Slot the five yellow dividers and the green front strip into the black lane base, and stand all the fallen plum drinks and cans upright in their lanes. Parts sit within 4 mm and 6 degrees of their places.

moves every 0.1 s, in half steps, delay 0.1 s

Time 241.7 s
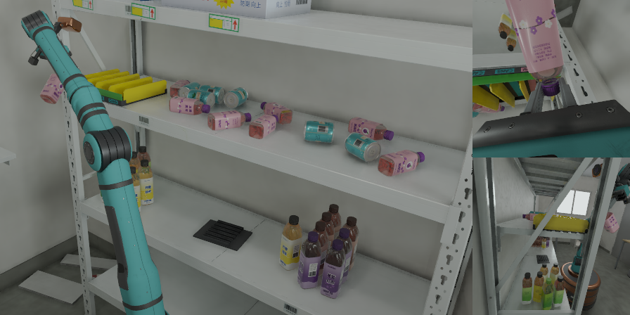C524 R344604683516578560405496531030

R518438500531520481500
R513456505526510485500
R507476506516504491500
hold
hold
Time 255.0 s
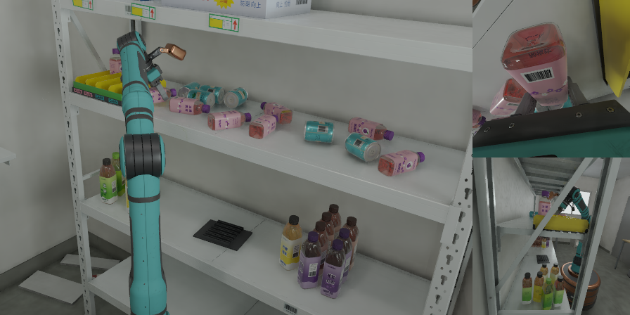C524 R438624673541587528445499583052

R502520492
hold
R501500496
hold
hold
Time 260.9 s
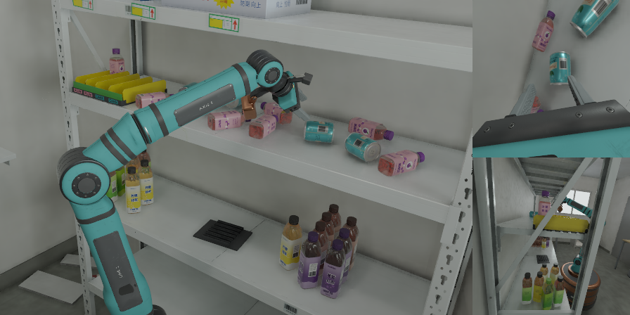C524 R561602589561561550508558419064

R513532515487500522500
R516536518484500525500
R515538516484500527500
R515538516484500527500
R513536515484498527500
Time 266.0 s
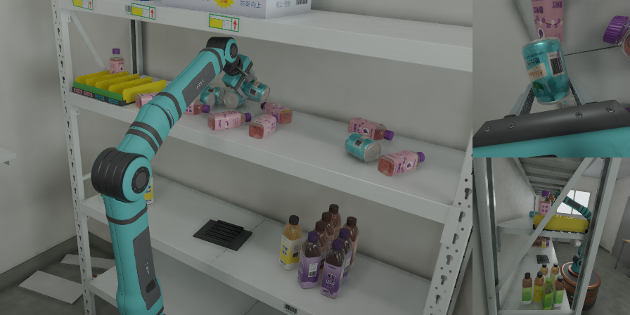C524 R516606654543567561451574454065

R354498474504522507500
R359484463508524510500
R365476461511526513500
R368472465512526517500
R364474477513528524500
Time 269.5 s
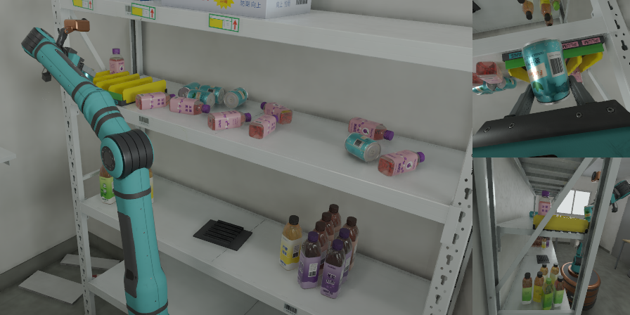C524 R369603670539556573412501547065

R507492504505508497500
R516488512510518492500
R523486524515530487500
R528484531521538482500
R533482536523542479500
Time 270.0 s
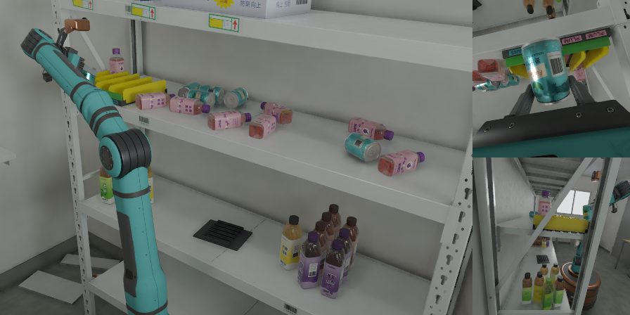C524 R370602672547552571416501554065

R536482541523544479500
R541484546523544481500
R541488555521540482500
R547492562516530485500
R552496567510518490500
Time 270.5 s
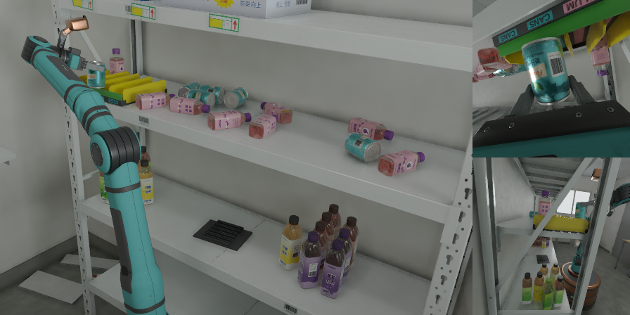C524 R378599682573533560436501577065

R558498571
R559500573
R559500575
R560500578
R558500579
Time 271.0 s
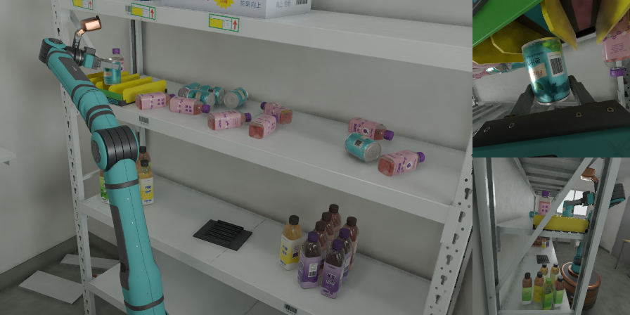C524 R389600698579528555443500582065

R557500581
R557498581
R555500581
R550504569
R539512552
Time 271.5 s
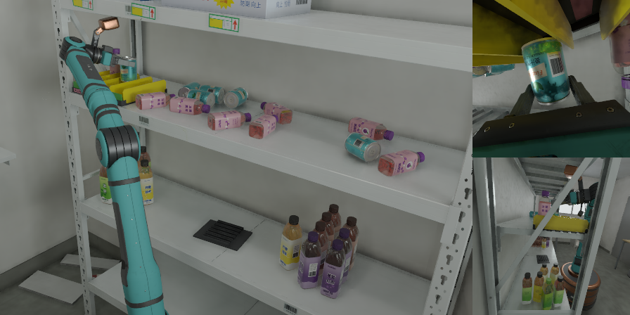C524 R401601716579528555443500582065

R525522533
R516532518
R508538510
R505538503
R504530501
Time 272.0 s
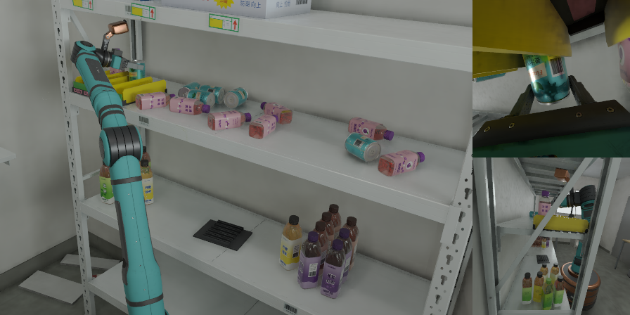C524 R406607724579527555443500582065

R503522497
R501512496
hold
hold
hold
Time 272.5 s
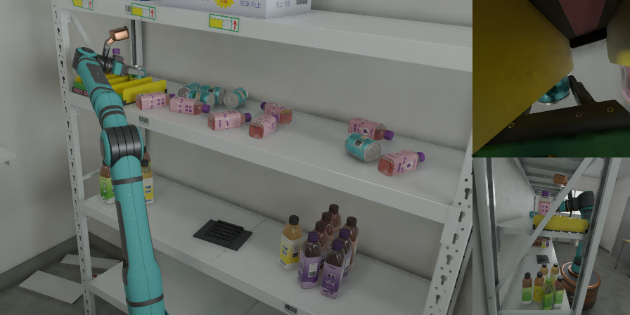C524 R406612724579527555443500582065

hold
hold
hold
hold
hold
R501496496500502500514
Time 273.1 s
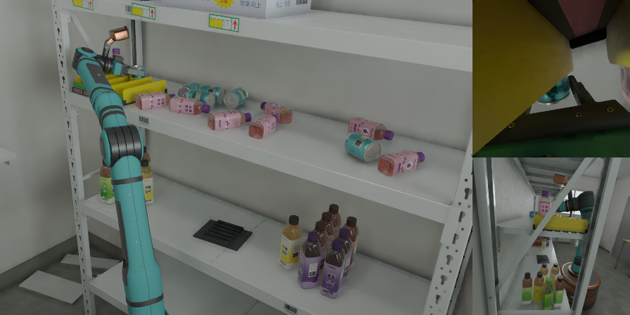C524 R406612724579528555443500582065

R501496496500500500505
hold
hold
R501488496
R500472498
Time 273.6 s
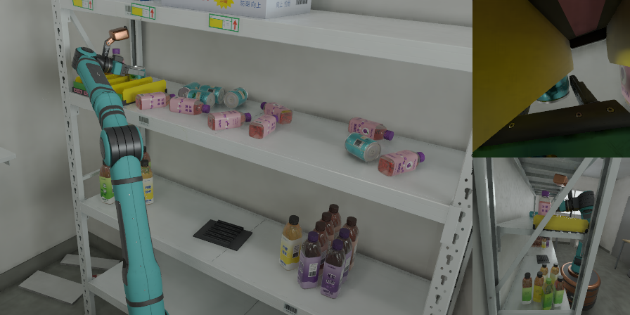C524 R406612724579528555443500582070

R500454498
R500440498
R509438496501500502500
R525446489501500506500
R548462480497502512500
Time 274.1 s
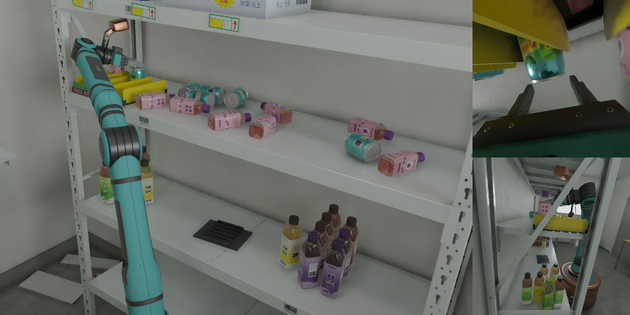C524 R407602725578528555443500582070

R571474469495500521500
R590490457491500531500
R606506442487498540500
R610522433482496549500
R603538427479492557500
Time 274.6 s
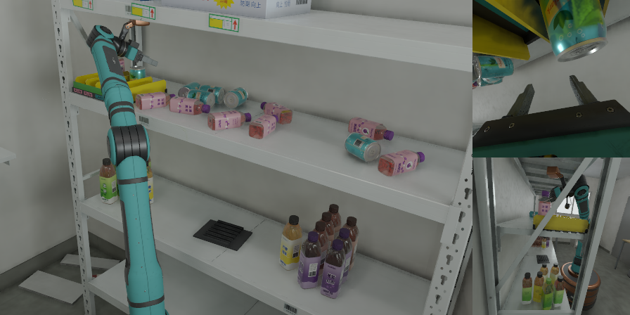C524 R423600717571546553443494582070

R585548425475490562500
R566550421475488564500
R550544415479488565500
R539532412481486563500
R532520415486486560500
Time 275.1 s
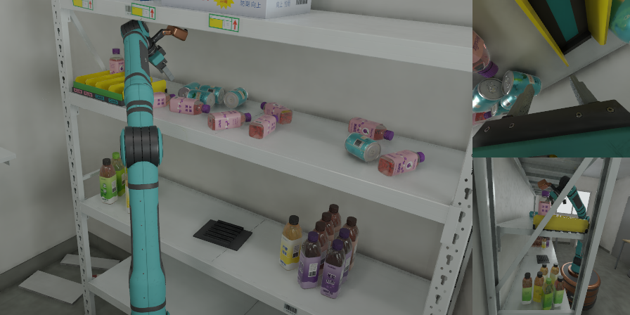C524 R439610702539580546442482580070

R530508423490488553500
R530504433493488550500
R528502441497488547500
R525498446499488549500
R520490451502488552500
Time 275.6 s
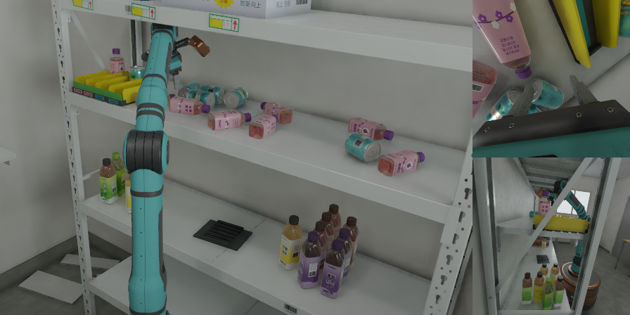C524 R445613688501590543445465576070

R515480452506488553500
R514472456509490549500
R514468458509492541500
R512472464507494532500
R508480473505494522500
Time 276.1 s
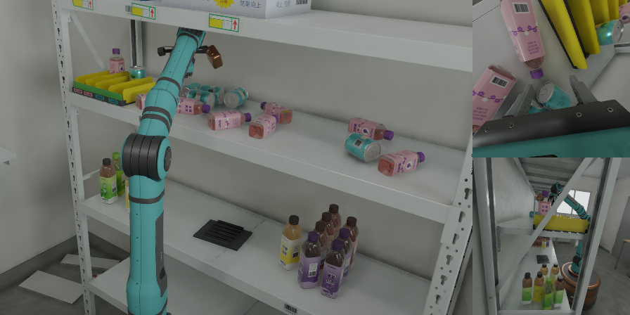C524 R449609679467583545456444570070

R504486482
hold
hold
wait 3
R499500498
hold
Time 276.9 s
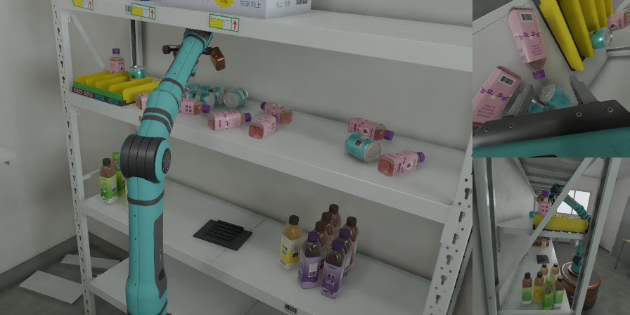C524 R450607676461580546458440568070

hold
hold
R498510500493500494481
R496522499486502491500
R493532503478502487500
R491534504477500484500
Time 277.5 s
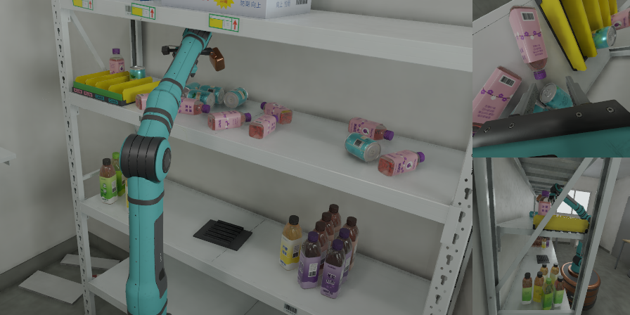C524 R449609676463582543457443570051

R491534504475500482500
R489536504473500482500
R491536504473500482500
R491534502473500484500
R494532501475500484500
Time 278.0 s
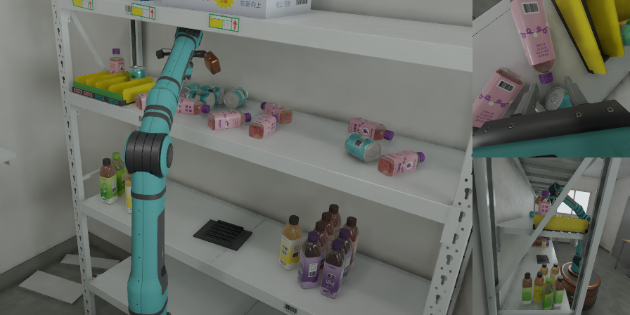C524 R447617678474592528452462579051

R494530499477500484500
R495530497479500485500
R497530497480500487500
R497530497486500491500
R499526498
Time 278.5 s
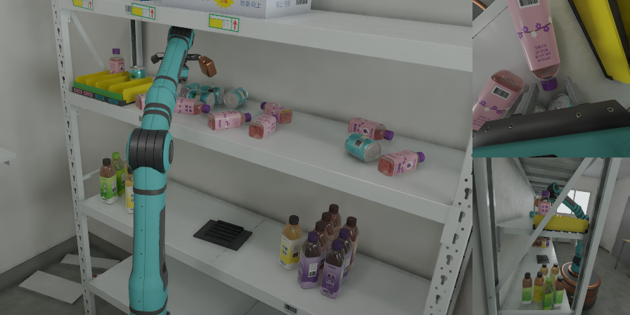C524 R446624678484598512449482584051

R497516495
hold
hold
hold
R500498498
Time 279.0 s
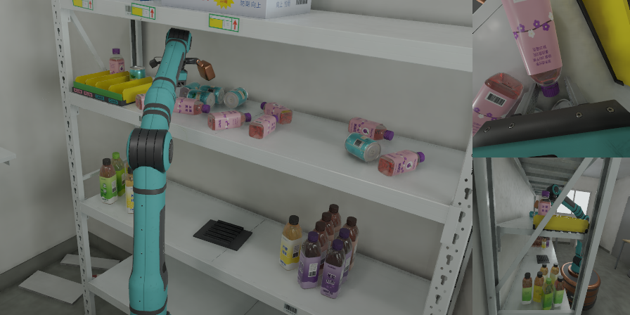C524 R445628678487599509448486584051

hold
R500498498500500500460
R501498496500500500460
R501498496500500500460
hold
R502490499
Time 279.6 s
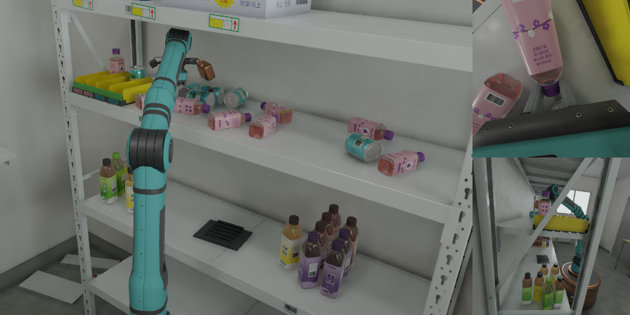C524 R445628678487599509448486584030

R502476499
R493462494502496499500
R476452486505492495500
R454450477508488492500
R432458468509484490500
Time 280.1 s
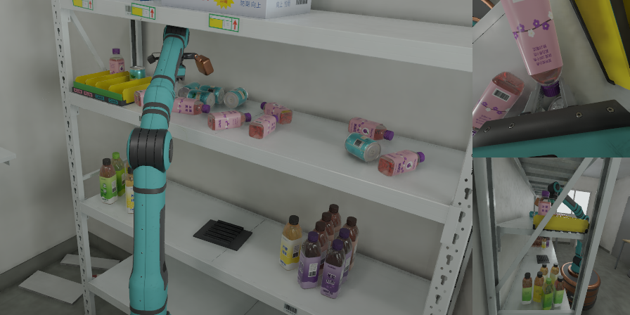C524 R443622677489599510446485583030

R416474464505480487500
R408492464500478484500
R413506468496478481500
R428512467494482482500
R449512470493486488500
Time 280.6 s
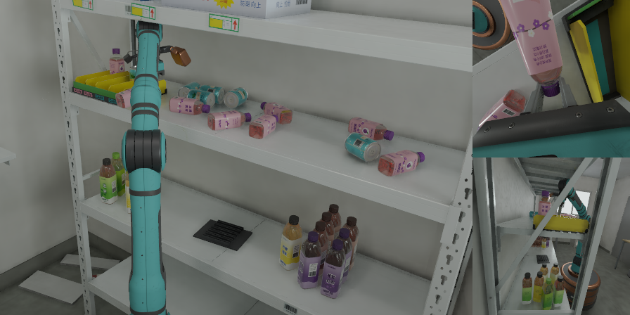C524 R426620671500599512433492574030

R474506480495492495500
R490500490
hold
hold
R490500483497496495500
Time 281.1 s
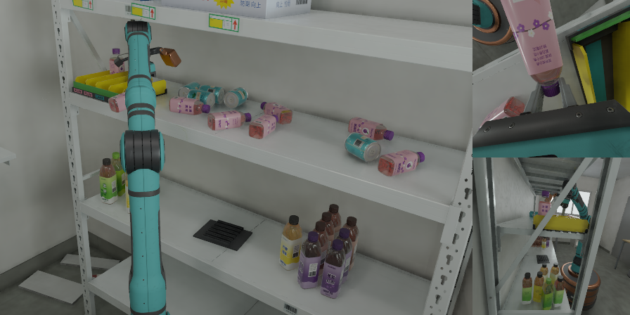C524 R421621668504599509429496570030

R478504472496494489500
R462500460498490483500
R455492455499488477500
R455478457503488476500
R458466461508490475500
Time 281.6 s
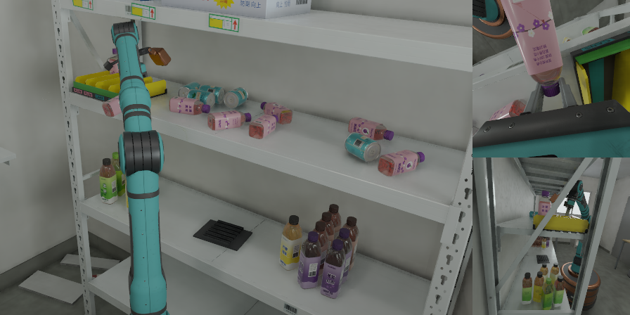C524 R415622662515598510425505566030

R459452472516490477500
R455442479519490478500
R446444494522490483500
R437454508522490487500
R416466524519488488500
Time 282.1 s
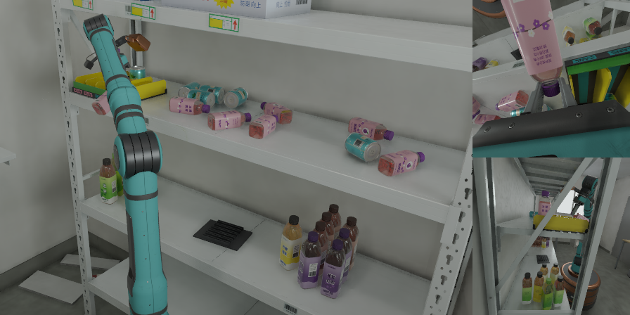C524 R405612658530593524422509561030

R395478535517486490500
R374490549519484490500
R362496556521484490500
R360490556523484491500
R366480549525484491500
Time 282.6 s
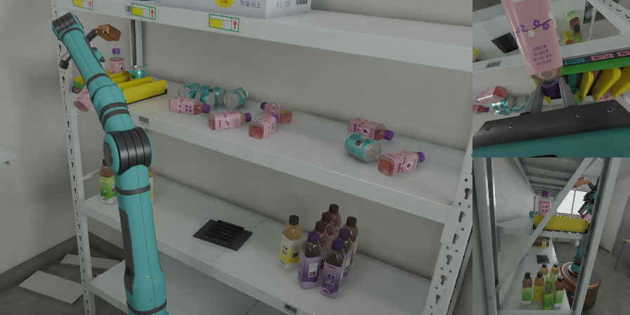C524 R381609668534585540417508554030

R385462537528486492500
R407446528530488493500
R431434521532492495500
R452432520532494495500
R474444515528496492500
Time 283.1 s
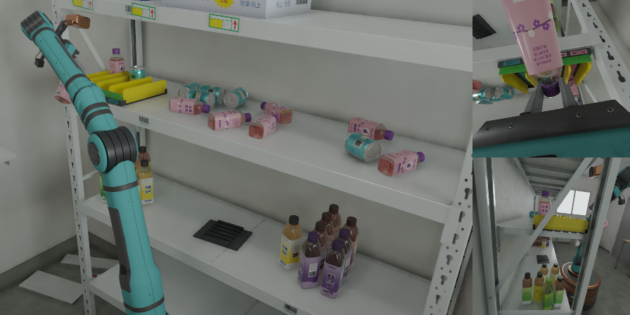C524 R359600676535573559413502548030

R491462512525496491500
R499478506
hold
hold
hold
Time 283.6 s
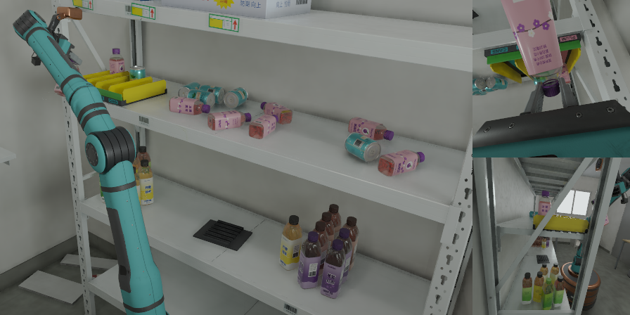C524 R357594678536563569412500547030

R501498496500500498500
hold
hold
hold
R506490501509500496500
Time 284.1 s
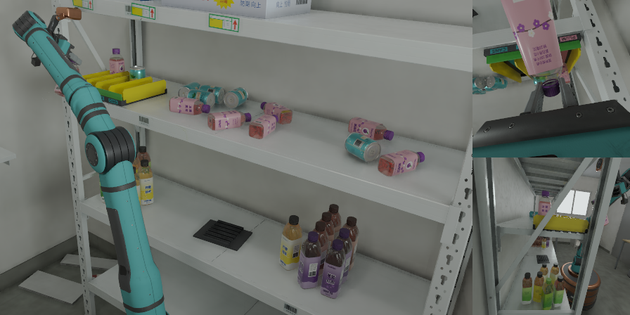C524 R357595678537562569412500547030

R508484508518500492500
R513476515530500484500
R513470522537502480500
R513466525542502477500
R510464527545500475500
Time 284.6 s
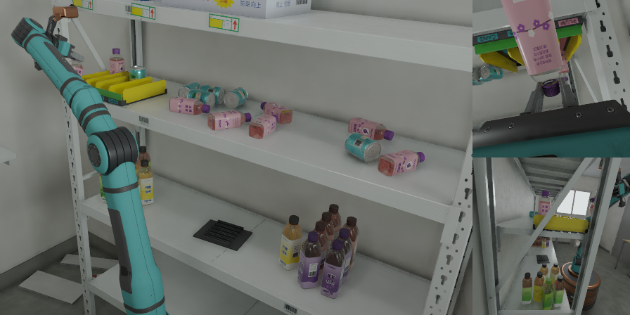C524 R359591682542545578412500547030

R510462527545500475500
R512462527545500475500
R517466533542500477500
R520474539538500478500
R528484546531500482500
